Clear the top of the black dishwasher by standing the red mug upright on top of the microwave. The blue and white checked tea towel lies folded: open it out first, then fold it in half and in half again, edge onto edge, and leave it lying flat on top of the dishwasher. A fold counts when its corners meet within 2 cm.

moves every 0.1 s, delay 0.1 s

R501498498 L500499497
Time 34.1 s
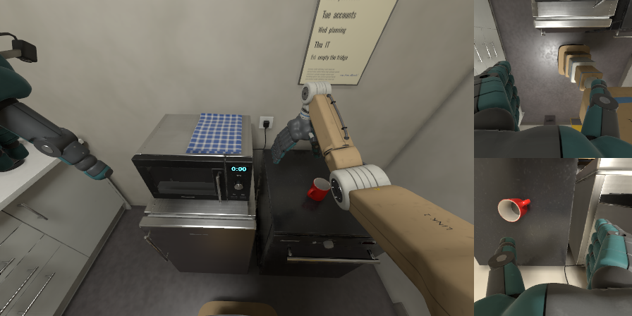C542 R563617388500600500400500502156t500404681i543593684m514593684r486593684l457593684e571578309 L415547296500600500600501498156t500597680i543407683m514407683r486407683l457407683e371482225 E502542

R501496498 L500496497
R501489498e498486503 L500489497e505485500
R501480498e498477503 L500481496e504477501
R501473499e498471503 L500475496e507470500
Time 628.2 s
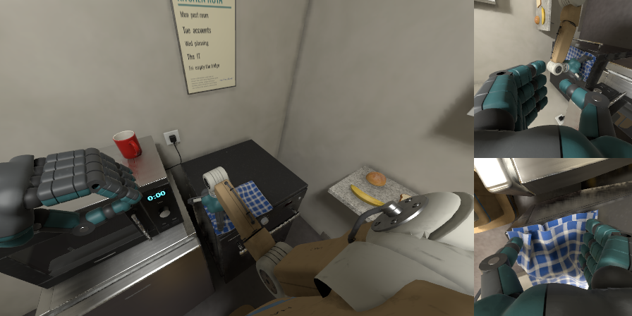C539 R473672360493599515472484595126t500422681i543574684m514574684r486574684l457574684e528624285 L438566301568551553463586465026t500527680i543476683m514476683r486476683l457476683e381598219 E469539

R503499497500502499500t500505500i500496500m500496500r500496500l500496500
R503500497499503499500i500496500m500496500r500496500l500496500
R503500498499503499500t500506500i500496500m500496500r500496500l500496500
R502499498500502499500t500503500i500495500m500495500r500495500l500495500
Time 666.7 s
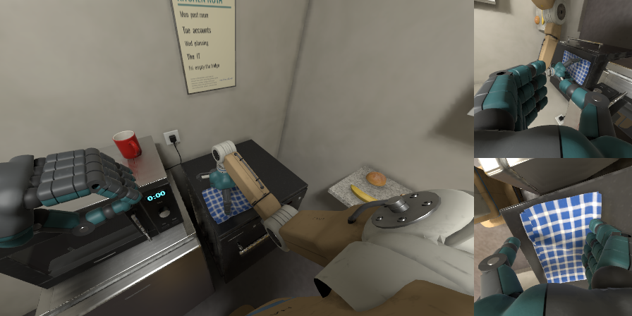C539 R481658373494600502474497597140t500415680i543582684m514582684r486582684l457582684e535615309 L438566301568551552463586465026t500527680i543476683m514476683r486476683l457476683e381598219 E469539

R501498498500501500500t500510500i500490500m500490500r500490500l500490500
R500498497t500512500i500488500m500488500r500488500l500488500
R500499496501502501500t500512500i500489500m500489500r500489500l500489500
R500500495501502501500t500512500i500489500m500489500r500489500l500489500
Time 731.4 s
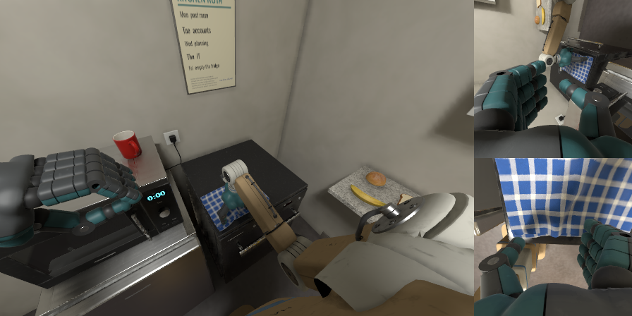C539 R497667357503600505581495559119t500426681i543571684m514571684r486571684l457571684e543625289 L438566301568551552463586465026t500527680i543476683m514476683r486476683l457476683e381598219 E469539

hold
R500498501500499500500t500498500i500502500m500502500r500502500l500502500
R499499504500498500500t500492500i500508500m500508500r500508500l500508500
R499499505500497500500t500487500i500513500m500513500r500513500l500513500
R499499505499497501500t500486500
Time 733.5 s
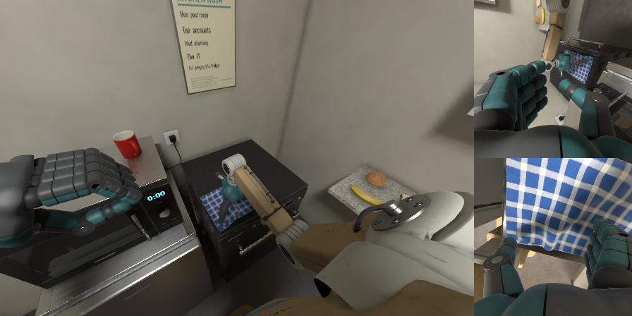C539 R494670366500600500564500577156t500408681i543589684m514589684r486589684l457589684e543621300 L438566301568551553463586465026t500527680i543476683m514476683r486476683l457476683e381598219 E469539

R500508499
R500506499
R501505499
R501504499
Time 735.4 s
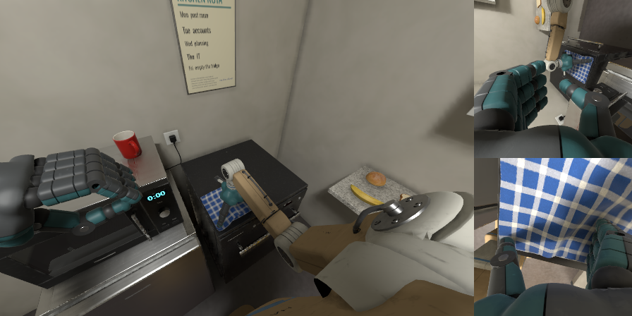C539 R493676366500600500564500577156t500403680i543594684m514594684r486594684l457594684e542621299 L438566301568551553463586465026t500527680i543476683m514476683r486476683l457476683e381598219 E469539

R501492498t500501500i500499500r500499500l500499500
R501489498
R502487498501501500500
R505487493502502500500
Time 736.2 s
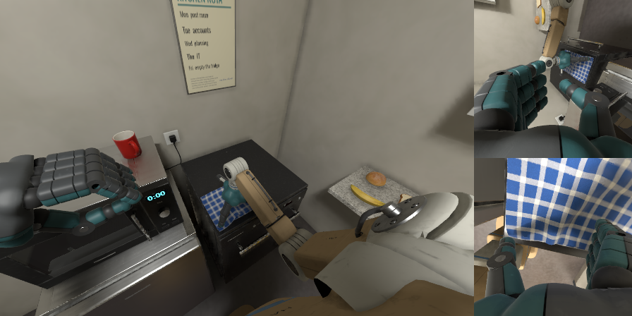C539 R496668361500600504567497574156t500404680i543593684m514593684r486593684l457593684e544623294 L438566301568551552463586465026t500527680i543476683m514476683r486476683l457476683e381598219 E469539

hold
R500499499500500500500
hold
R501499499
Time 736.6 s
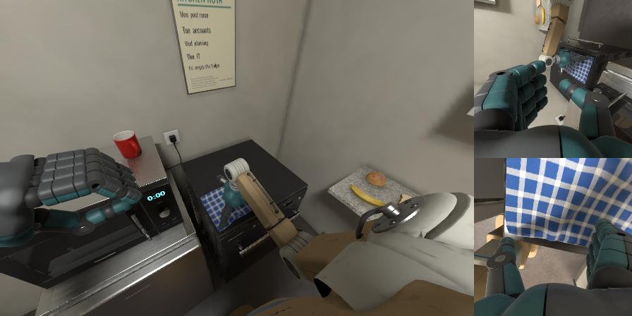C539 R497668359501600504567497574156t500404680i543593684m514593684r486593684l457593684e545624292 L438566301568551552463586465026t500527680i543476683m514476683r486476683l457476683e381598219 E469539

R500498500500499500500
R496496501500493500500
R491493502500487501500
R489492503500484501500
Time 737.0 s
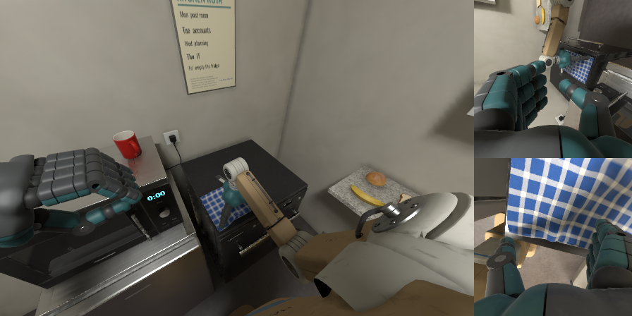C539 R496667360500600504562497578156t500404680i543593684m514593684r486593684l457593684e544624293 L438566301568551553463586465026t500527680i543476683m514476683r486476683l457476683e381598219 E469539

R489492503500483500500
R489493502501483500500
R489494502500483501500
R489495502500484500500
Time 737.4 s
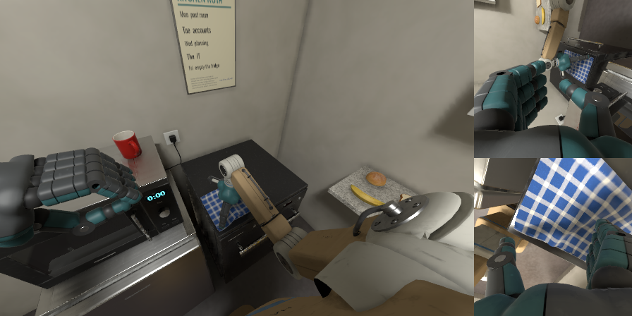C539 R491665361499600504540497592156t500404680i543593684m514593684r486593684l457593684e541623295 L438566301568551552463586465026t500527680i543476683m514476683r486476683l457476683e381598219 E469539

R489495502500484500500
R489496501499483500500
R490497502499483499500
R490497502499484499500
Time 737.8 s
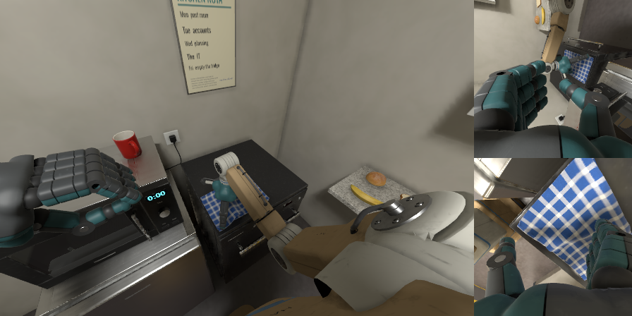C539 R486664363498600502516498599156t500404680i543593684m514593684r486593684l457593684e537621297 L438566301568551553463586465026t500527680i543476683m514476683r486476683l457476683e381598219 E469539

R489497501499484500500
R489496501500483500500
R490497501500483499500
R490497501499484499500
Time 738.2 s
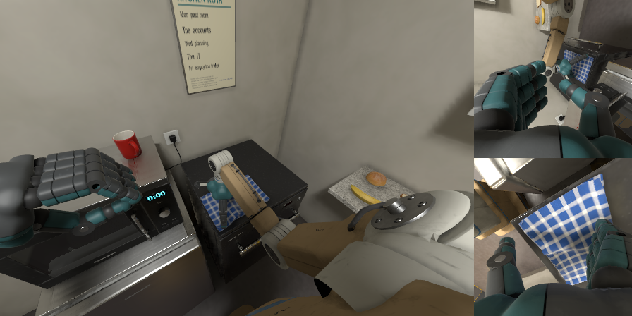C539 R481663363499600501490499600156t500404680i543593684m514593684r486593684l457593684e532619299 L438566301568551553463586465026t500527680i543476683m514476683r486476683l457476683e381598219 E469539

R491498501499487500500
R495498500500492500500
hold
hold
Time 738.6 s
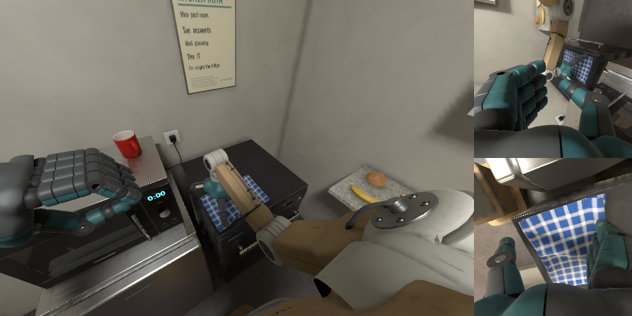C539 R478663364500600500474500597156t500404680i543593684m514593684r486593684l457593684e529618301 L438566301568551553463586465026t500527680i543476683m514476683r486476683l457476683e381598219 E469539

hold
hold
hold
R504499502500508500500t500504500i500497500m500497500r500497500l500497500
R507499505500515500500t500506503i500498501m500498501r500498501l500498501
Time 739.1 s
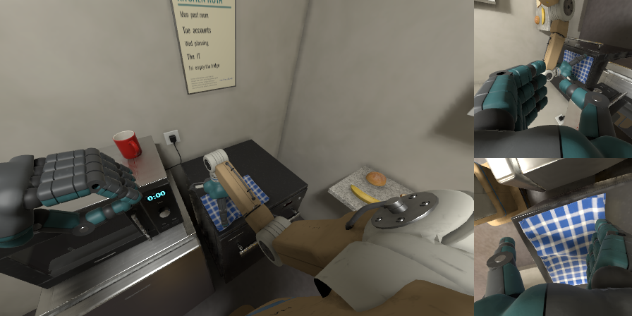C539 R478663364500600500474500597156t500404680i543593684m514593684r486593684l457593684e528618301 L438566301568551553463586465026t500527680i543476683m514476683r486476683l457476683e381598219 E469539

R509500506500518500500t500502500i500498500m500498500r500498500l500498500
R509500506500518501500t500502501
R509500506500518501500t500509503i500496501m500496501r500496501l500496501
R509501506500518500500t500500499i500500499m500500499r500500499l500500499
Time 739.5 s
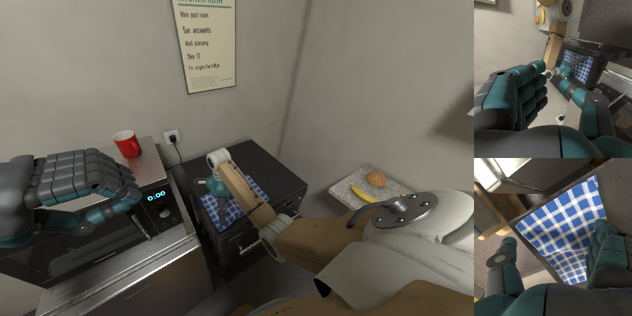C539 R481663366500600500499500600156t500408681i543591684m514591684r486591684l457591684e531617303 L438566301568551553463586465026t500527680i543476683m514476683r486476683l457476683e381598219 E469539

R508501505500518500500t500504502i500499501m500499501r500499501l500499501
R508501506501518500500t500497498i500500499m500500499r500500499l500500499
R508501506501517500500t500501500i500499500m500499500r500499500l500499500
R508501505500517500500t500506502i500497501m500497501r500497501l500497501
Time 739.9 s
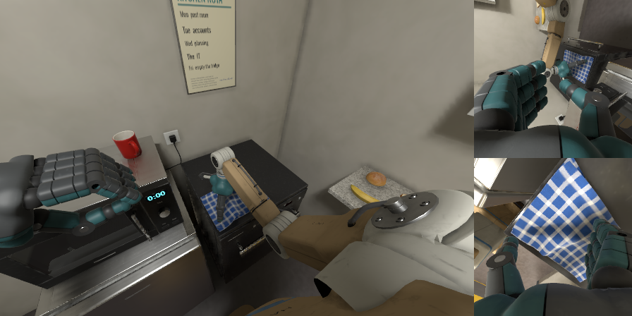C539 R484664369500600500526500596153t500411682i543589684m514589684r486589684l457589684e534617305 L438566301568551553463586465026t500527680i543476683m514476683r486476683l457476683e381598219 E469539

R509501506500518500500t500498498i500500499m500500499r500500499l500500499
R510502508500518500500t500500499i500499500m500499500r500499500l500499500
R510503508500518500500t500503501i500499500m500499500r500499500l500499500
R510503508500517501500t500497499i500501500m500501500r500501500l500501500
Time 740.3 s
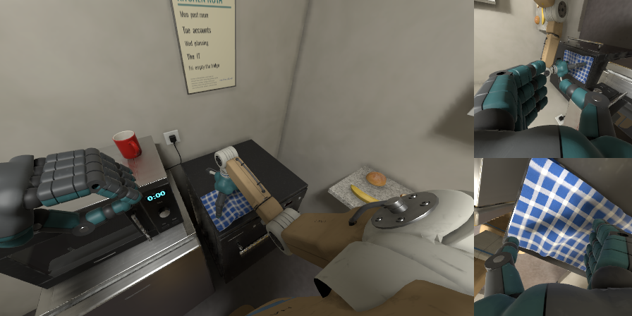C539 R487666373500600500551500586151t500411682i543588684m514588684r486588684l457588684e537616307 L438566301568551553463586465026t500527680i543476683m514476683r486476683l457476683e381598219 E469539

R510503508500517501500
R509504507500518500500t500496498
R507505505500518500500
R505506503500517500500
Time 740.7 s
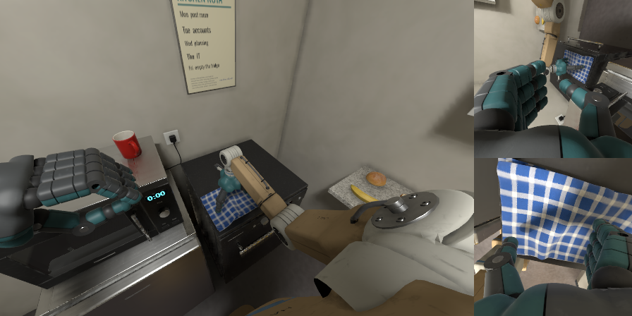C539 R491668376500600499572501569153t500410681i543589684m514589684r486589684l457589684e540615310 L438566301568551553463586465026t500527680i543476683m514476683r486476683l457476683e381598219 E469539

R503506502501513500500
R502506500501508500500
R501506499
R500506499
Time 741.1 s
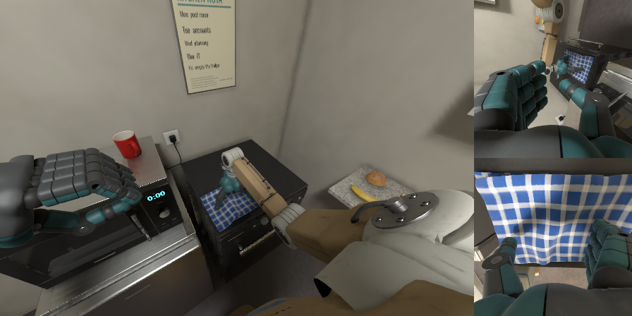C539 R492671378499600499584501554154t500409681i543589684m514589684r486589684l457589684e540615310 L438566301568551552463586465026t500527680i543476683m514476683r486476683l457476683e381598219 E469539

R500506499500500500500
R501506498
R501506499
R500505499
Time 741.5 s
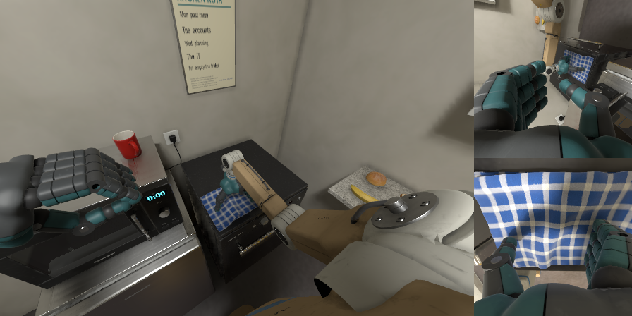C539 R492674378499600499585501553155t500408680i543589684m514589684r486589684l457589684e540615309 L438566301568551552463586465026t500527680i543476683m514476683r486476683l457476683e381598219 E469539

R500502499
Rt500498500i500502500m500502500r500502500l500502500
R502501499
R503501500t500496500i500503500m500503500r500503500l500503500
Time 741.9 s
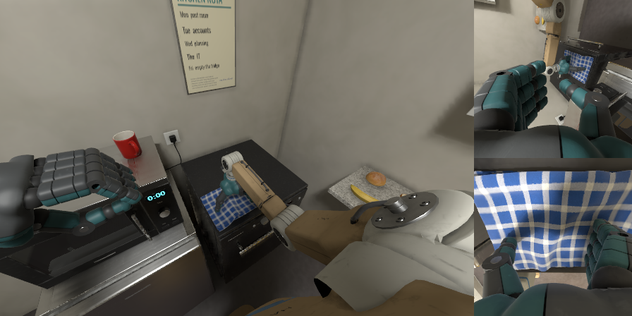C539 R492676378500600500585500553156t500408680i543590684m514590684r486590684l457590684e540615309 L438566301568551553463586465026t500527680i543476683m514476683r486476683l457476683e381598219 E469539

hold
R504501500t500496499i500504499m500504499r500504499l500504499
R504501500
R504501500
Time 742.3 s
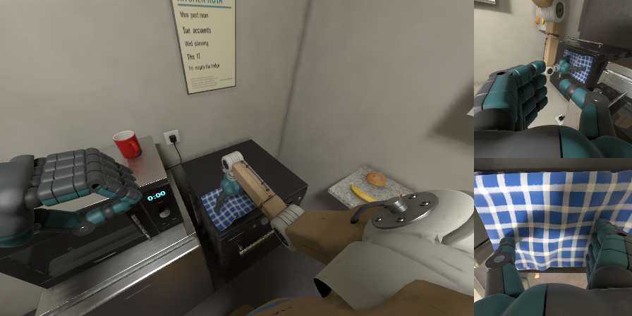C539 R493676378500600500585500553156t500404680i543593684m514593684r486593684l457593684e540615310 L438566301568551553463586465026t500527680i543476683m514476683r486476683l457476683e381598219 E469539

Rt500498500
hold
hold
hold
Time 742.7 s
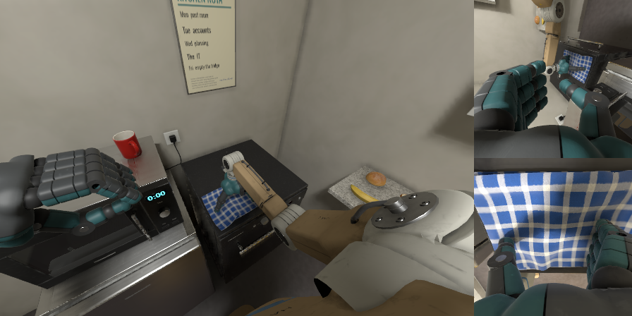C539 R493676379500600500585500553156t500402680i543594683m514594683r486594683l457594683e540615310 L438566301568551552463586465026t500527680i543476683m514476683r486476683l457476683e381598219 E469539

R502496499t500501501
R502492499
R502489499i500499500m500499500r500499500l500499500
R502487498500498500500t500501500
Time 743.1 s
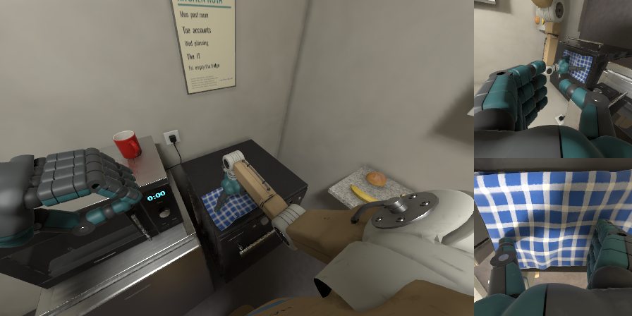C539 R493675378500600500585500553156t500402680i543594683m514594683r486594683l457594683e541615310 L438566301568551552463586465026t500527680i543476683m514476683r486476683l457476683e381598219 E469539

R503486494501495500500
R505486488501492500500t500501500
R508488481501491500500
R510490476501491500500
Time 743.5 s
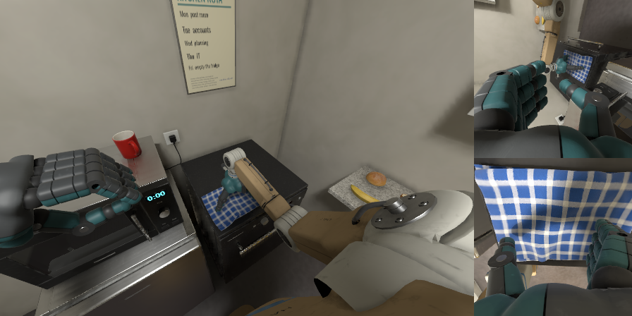C540 R495670376500600501581500559156t500404680i543593683m514593683r486593683l457593683e543616308 L438566301568551552463586465026t500527680i543476683m514476683r486476683l457476683e381598219 E469539

R511493474501492499500
R511495475500493499500
R508497480500495500500
R506498485500497500500
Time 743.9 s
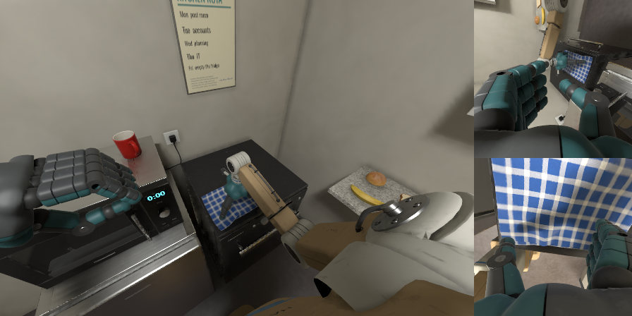C539 R499667366500600503573498568156t500404680i543593683m514593683r486593683l457593683e547621300 L438566301568551552463586465026t500527680i543476683m514476683r486476683l457476683e381598219 E469539

R504499491
hold
hold
hold
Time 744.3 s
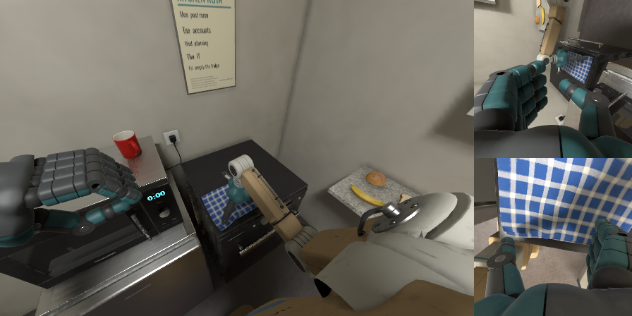C539 R501667362500600503571498570156t500404680i543593683m514593683r486593683l457593683e549623296 L438566301568551552463586465026t500527680i543476683m514476683r486476683l457476683e381598219 E469539

R493496501500492500500
R486494502500485500500
R483493503501482500500
R484494502501482500500
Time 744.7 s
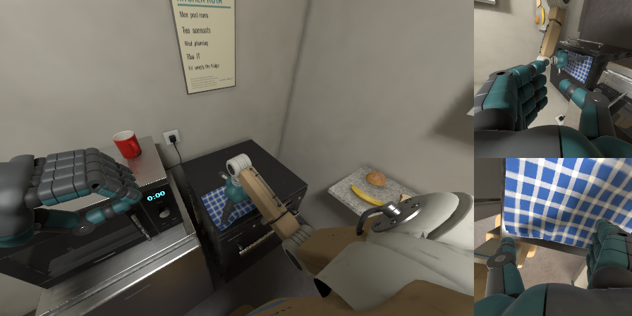C539 R498666363500600503563498577156t500404680i543593683m514593683r486593683l457593683e546622297 L438566301568551552463586465026t500527680i543476683m514476683r486476683l457476683e381598219 E469539

R485495502501482500500
R485495501500483501500
R486495501500483501500
R488496501500483500500
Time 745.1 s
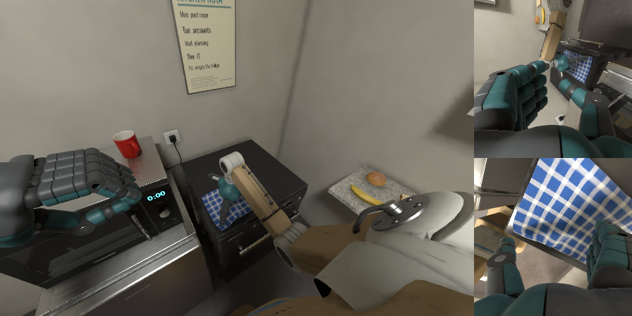C539 R491664364499600503540497592156t500404680i543593683m514593683r486593683l457593683e541621298 L438566301568551553463586465026t500527680i543476683m514476683r486476683l457476683e381598219 E469539

R487496501500483499500
R488497500499483499500
R488496500499482500500
R489497500499482500500
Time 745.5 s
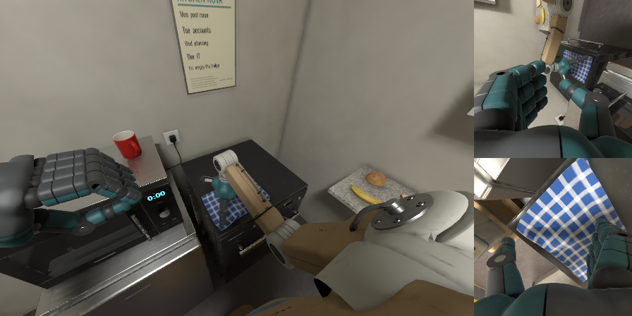C539 R485663365499600502515498599156t500404680i543593683m514593683r486593683l457593683e535620300 L438566301568551553463586465026t500527680i543476683m514476683r486476683l457476683e381598219 E469539

R489497500500483499500
R489497500500483499500
R490498499499484500500
R492498500499486500500
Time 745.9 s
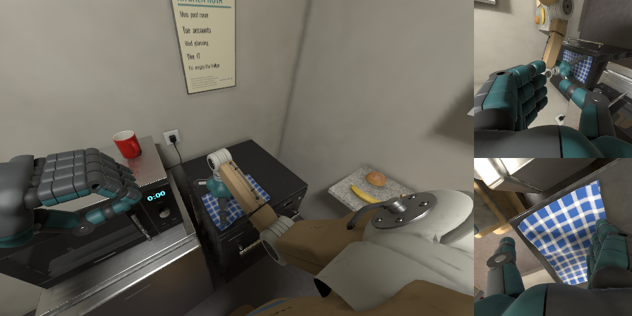C539 R480663365500600501488499599156t500404680i543593683m514593683r486593683l457593683e531618302 L438566301568551553463586465026t500527680i543476683m514476683r486476683l457476683e381598219 E469539

R496498499500491500500
hold
hold
hold
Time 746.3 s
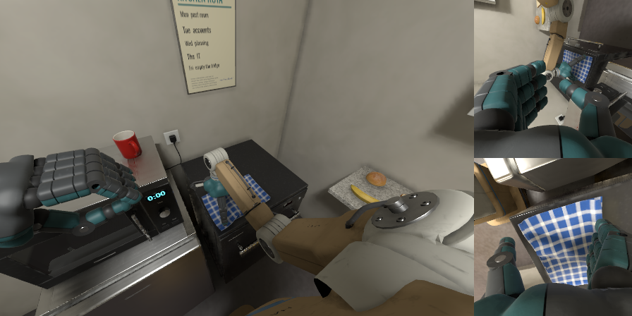C539 R478662365500600500474500597156t500404680i543593683m514593683r486593683l457593683e529617302 L438566301568551553463586465026t500527680i543476683m514476683r486476683l457476683e381598219 E469539

R506499497500508500500t500501500i500499500m500499500r500499500l500499500
R511500495500516500500t500503502i500498501m500498501r500498501l500498501
R514500494500519501500t500501500i500499500m500499500r500499500l500499500
R513500494500518501500t500501500i500499500m500499500r500499500l500499500
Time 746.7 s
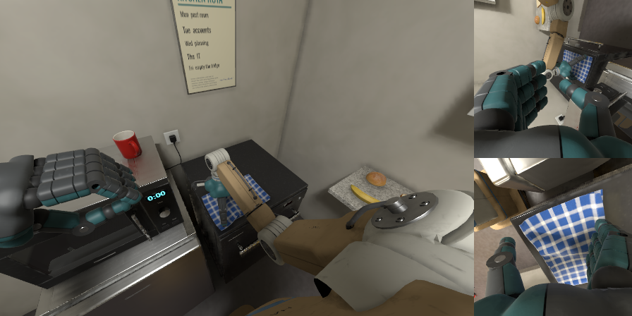C539 R480663364500600500486500599156t500405681i543592683m514592683r486592683l457592683e530618301 L438566301568551553463586465026t500527680i543476683m514476683r486476683l457476683e381598219 E469539

R513501494500518500500
R513502494500518500500
R513502493500518501500
R512502493500518501500
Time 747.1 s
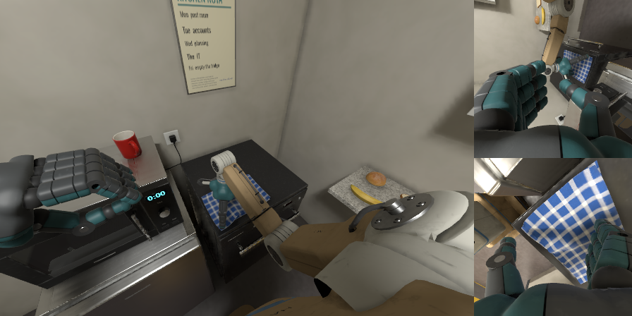C539 R485663362499600501513500599156t500406681i543591683m514591683r486591683l457591683e535620298 L438566301568551552463586465026t500527680i543476683m514476683r486476683l457476683e381598219 E469539

R512502492500518500500
R512502492500518500500
R514503491499518500500
R514503491499518500500
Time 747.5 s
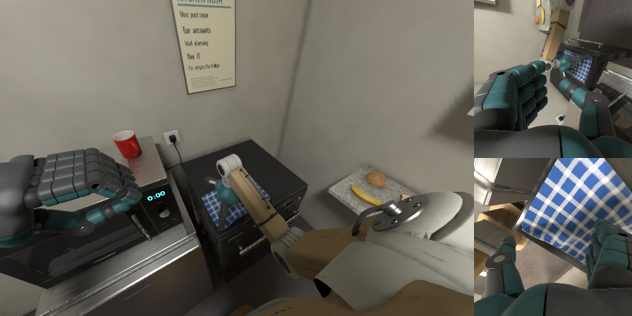C539 R490665359498600501540499592156t500406681i543591683m514591683r486591683l457591683e539623295 L438566301568551552463586465026t500527680i543476683m514476683r486476683l457476683e381598219 E469539

R515503491500518499500
R515504490500518499500
R514505490500518499500
R513506491500518499500
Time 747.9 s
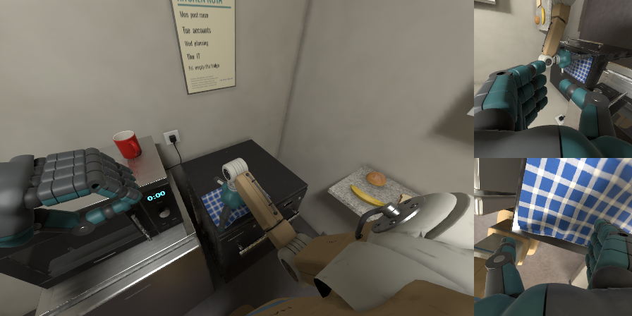C539 R496667355499600501563500577156t500406681i543591683m514591683r486591683l457591683e544624291 L438566301568551552463586465026t500527680i543476683m514476683r486476683l457476683e381598219 E469539

R510507493499518499500
R507507495499516499500
R504507497499511499500
R501506498499506499500
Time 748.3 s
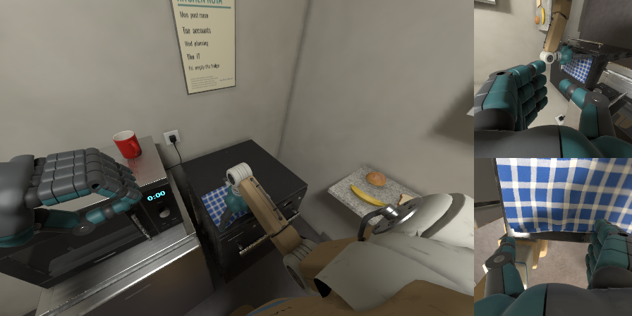C539 R500670353501600500582499558156t500406681i543591683m514591683r486591683l457591683e547626288 L438566301568551552463586465026t500527680i543476683m514476683r486476683l457476683e381598219 E469539

R500505499
R500505500499500498500
R500505500
R500505500499500499500
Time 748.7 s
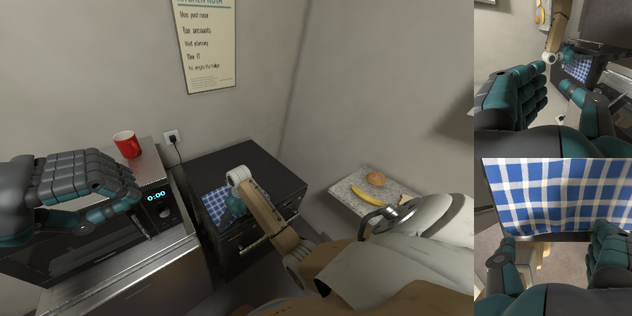C539 R500673353503600499585498553156t500406681i543591683m514591683r486591683l457591683e546626288 L438566301568551552463586465026t500527680i543476683m514476683r486476683l457476683e381598219 E469539

R500505499499500499500
R500504500
R500502499500500499500
R500501499t500498500i500502500m500502500r500502500l500502500
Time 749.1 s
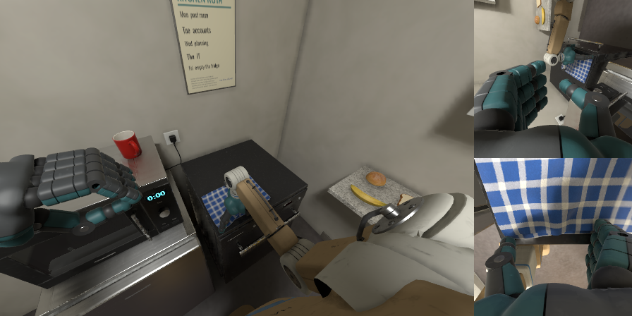C539 R500676353505600497585497553156t500406681i543592683m514591683r486591683l457592683e544625288 L438566301568551553463586465026t500527680i543476683m514476683r486476683l457476683e381598219 E469539

R500501499500501500500
R499501500t500498499i500502500
R499501500499502500500t500499500
R499500499499502500500
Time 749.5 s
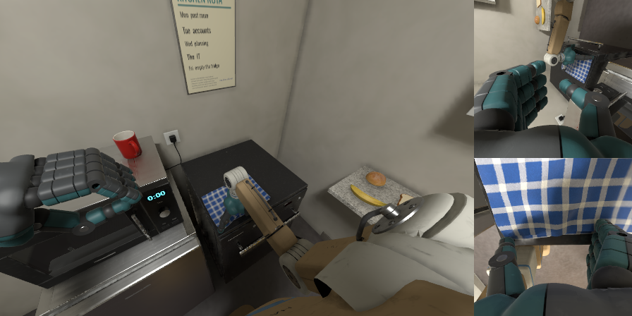C539 R499676353505600498585497552156t500403680i543594683m514594683r486594683l457594683e544625288 L438566301568551553463586465026t500527680i543476683m514476683r486476683l457476683e381598220 E469539

R499500499500502500500
R499500499500502500500t500501500
R500500499t500502501i500500501
Ri500499501
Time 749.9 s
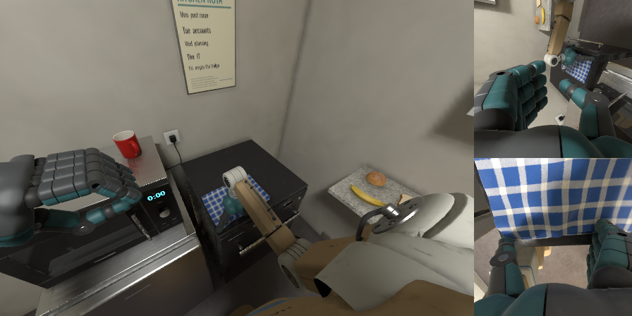C539 R498676353505600498587497550156t500402680i543594683m514594683r486594683l457594683e543625288 L438566301568551552463586465026t500527680i543476683m514476683r486476683l457476683e381598220 E469539

hold
Rt500502501
hold
Rt500502501
Ri500498501
R502497499
R502492498t500502500
R501489498500499500500
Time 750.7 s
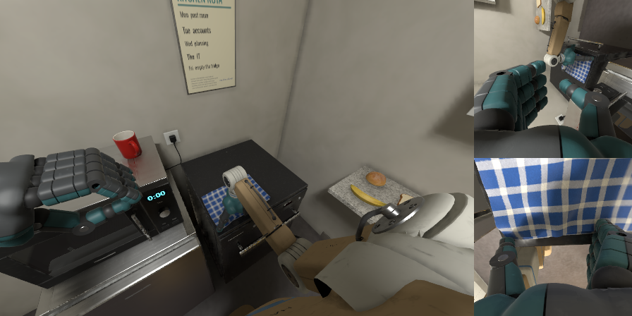C539 R499675353505600497587497550156t500404681i543594683m514594683r486594683l457594683e543625288 L438566301568551552463586465026t500527680i543476683m514476683r486476683l457476683e381598220 E469539

R501488500500498501500t500500499
R503487504502494502500i500499500
R505487509503490503500t500498500
R506489512503490503500
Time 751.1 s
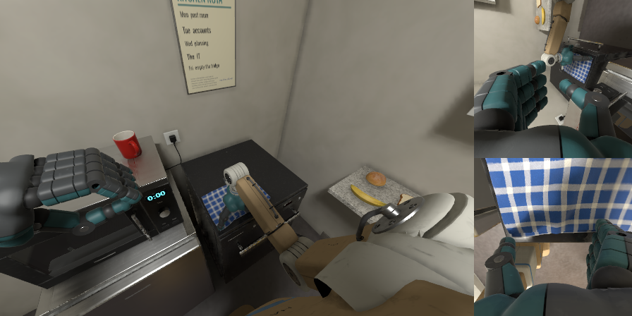C539 R499670354503600500584498555156t500405680i543593683m514593683r486593683l457593683e544625289 L438566301568551553463586465026t500527680i543476683m514476683r486476683l457476683e381598219 E469539

R506492512503492502500
R503495507
R501498502
R500499499500500500500
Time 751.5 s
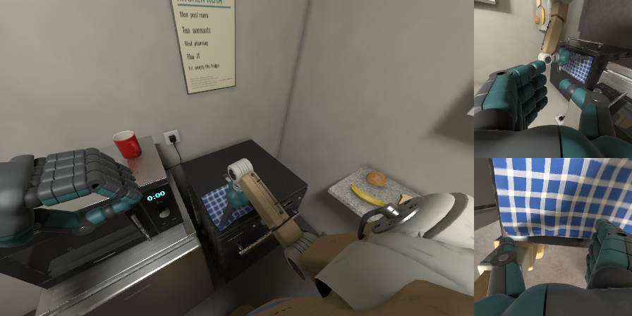C539 R500668359500600503578498563156t500403680i543593683m514593683r486593683l457593683e548624292 L438566301568551552463586465026t500527680i543476683m514476683r486476683l457476683e381598219 E469539

hold
R500498499500498500500
R496496501500493500500
R491494503501487500500
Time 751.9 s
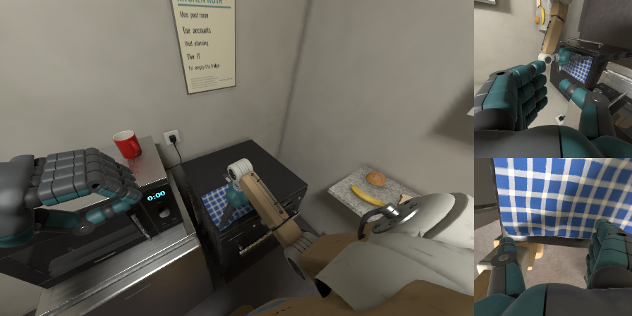C539 R500668359501600503576498565156t500403680i543593683m514593683r486593683l457593683e548624292 L438566301568551552463586465026t500527680i543476683m514476683r486476683l457476683e381598219 E469539

R488493503501483501500
R487494503500482501500
R488494503500483500500
R489494502501483500500
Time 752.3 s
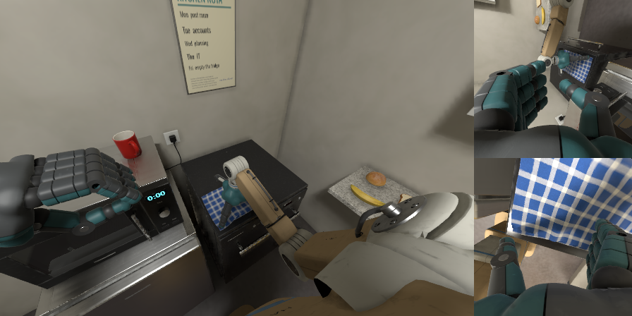C539 R495666360499600503558498581156t500403680i543593683m514593683r486593683l457593683e544623294 L438566301568551552463586465026t500527680i543476683m514476683r486476683l457476683e381598219 E469539

R489494502501483500500
R489496502501483500500
R489496502500483500500
R489496502500483500500
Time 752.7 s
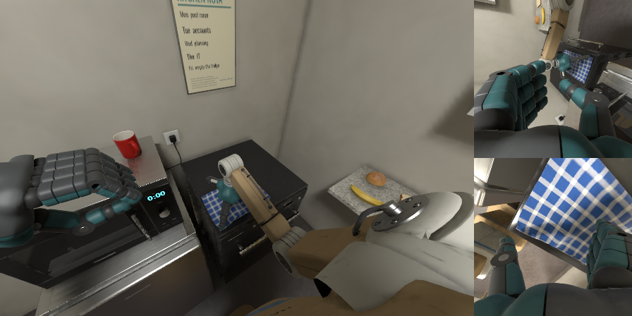C539 R490665362499600504535497594156t500403680i543593683m514593683r486593683l457593683e540622295 L438566301568551553463586465026t500527680i543476683m514476683r486476683l457476683e381598219 E469539

R489496502499484500500
R489497502499484499500
R489496502499483499500
R489496501499483500500
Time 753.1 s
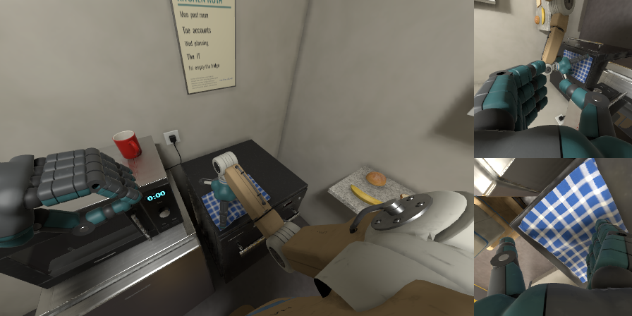C539 R485664363499600502511498599156t500403680i543593683m514593683r486593683l457593683e535621298 L438566301568551553463586465026t500527680i543476683m514476683r486476683l457476683e381598219 E469539

R489496501500483500500
R490498501500483499500
R490498501499484499500
R491498501499486500500
